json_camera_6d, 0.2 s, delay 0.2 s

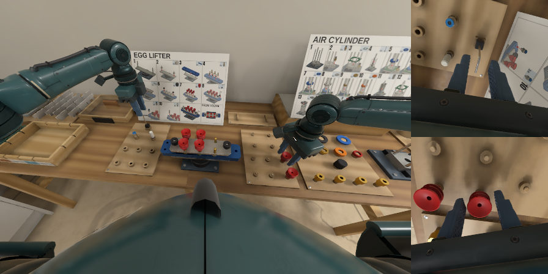R 292 71 496, 0 66 75, -29 -71 64, 43. L -262 -109 556, 0 66 75, 7 -75 65, 29. Base. Head 0 49. Camera 453, 0 -66 -75
{"right": {"position": [0.292, 0.071, 0.496], "rotation": [-0.956, 0.220, -0.192, -0.292, -0.715, 0.636], "gripper": 0.043}, "left": {"position": [-0.262, -0.109, 0.556], "rotation": [-0.997, -0.055, 0.047, 0.072, -0.752, 0.655], "gripper": 0.029}, "base": [0.000, 0.000, 0.000], "head": [-0.002, 0.850]}

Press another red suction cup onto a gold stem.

{"right": {"position": [0.292, 0.071, 0.496], "rotation": [-0.956, 0.220, -0.192, -0.292, -0.715, 0.635], "gripper": 0.018}, "left": {"position": [-0.262, -0.108, 0.557], "rotation": [-0.997, -0.055, 0.047, 0.072, -0.752, 0.655], "gripper": 0.029}, "base": [0.000, 0.000, 0.000], "head": [-0.002, 0.850]}
